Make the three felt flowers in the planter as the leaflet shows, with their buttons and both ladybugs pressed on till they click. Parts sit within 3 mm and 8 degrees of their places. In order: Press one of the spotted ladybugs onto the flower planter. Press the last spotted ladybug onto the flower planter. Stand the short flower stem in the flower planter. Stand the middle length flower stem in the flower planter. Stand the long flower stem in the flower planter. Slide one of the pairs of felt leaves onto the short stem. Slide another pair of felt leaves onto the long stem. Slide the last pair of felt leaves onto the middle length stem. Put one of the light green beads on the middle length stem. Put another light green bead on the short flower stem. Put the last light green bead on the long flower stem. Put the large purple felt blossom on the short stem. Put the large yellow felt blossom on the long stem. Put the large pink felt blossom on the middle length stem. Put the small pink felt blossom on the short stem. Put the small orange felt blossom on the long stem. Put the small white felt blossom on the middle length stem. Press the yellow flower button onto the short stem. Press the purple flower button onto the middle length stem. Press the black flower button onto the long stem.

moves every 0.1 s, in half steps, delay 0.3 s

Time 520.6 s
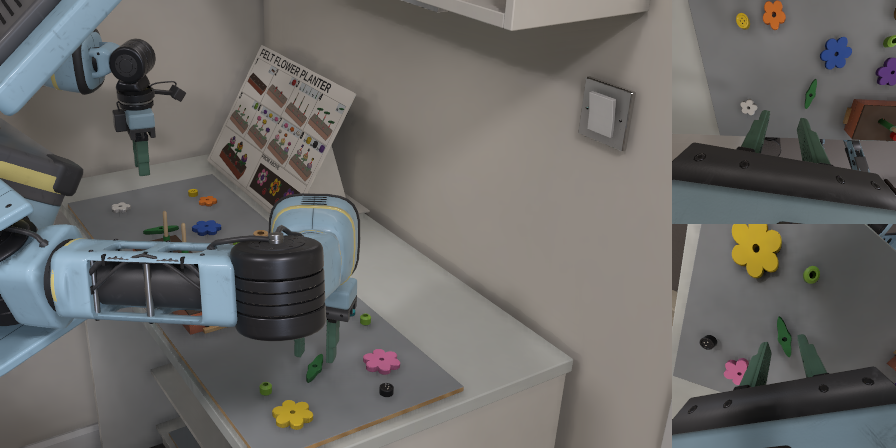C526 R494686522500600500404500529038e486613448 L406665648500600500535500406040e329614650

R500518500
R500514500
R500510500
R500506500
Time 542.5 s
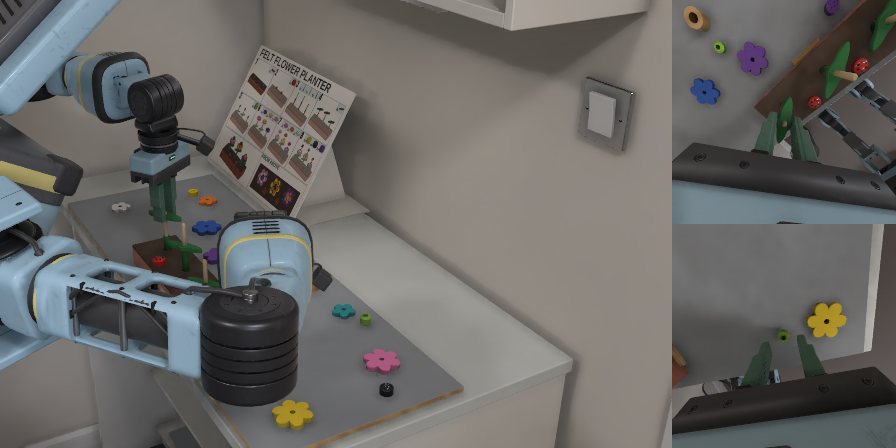C526 R476684508500600500551500414036e480620431 L425668599500600500458500409020e361614641

L500520500
L500516500
L500510500
L500508498
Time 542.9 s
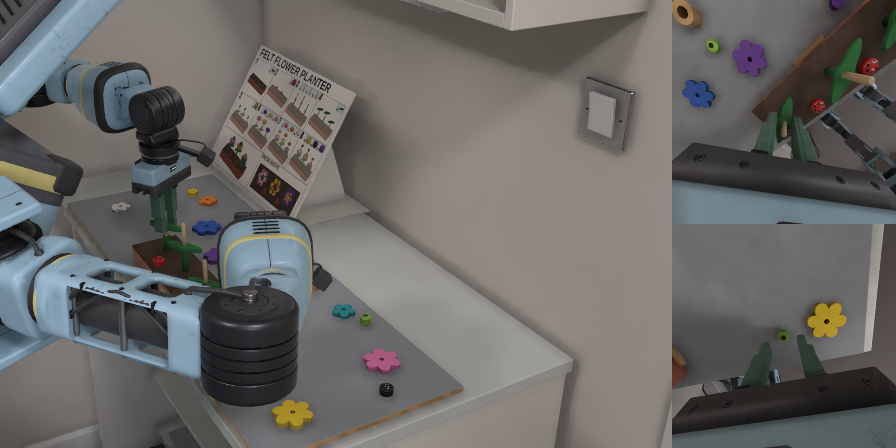C526 R476684508500600500551500414036e480620431 L425673599500600500458500409020e361617642

L500506498
L500504500
hold
hold
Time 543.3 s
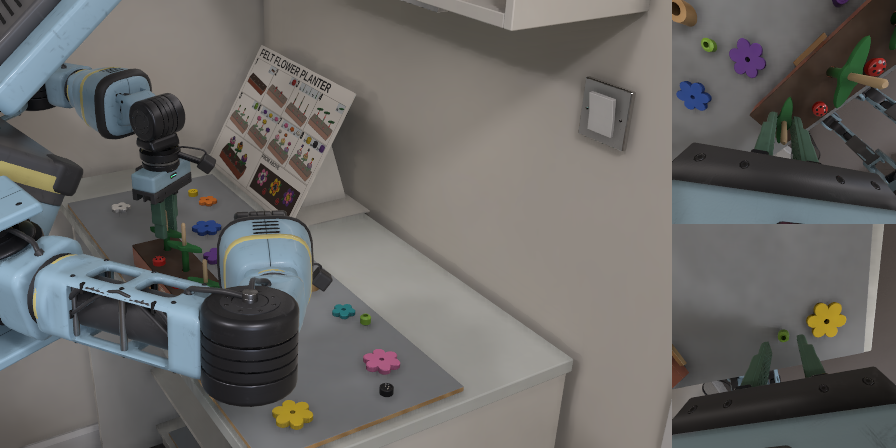C526 R476684508500600500551500414036e480620431 L425676599500600500458500409020e361618642

L500502500500498500516
hold
hold
hold
